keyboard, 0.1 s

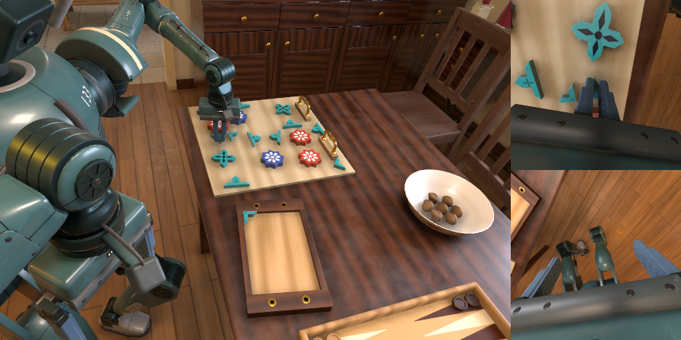R -137 412 212, 0 100 0, -42 0 -91, 110. L -54 657 838, 0 100 0, -100 0 -7, 9. Base. Camera 701, 5 68 73, 100 -8 0

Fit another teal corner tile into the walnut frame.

L> d8 r7 s11 x3
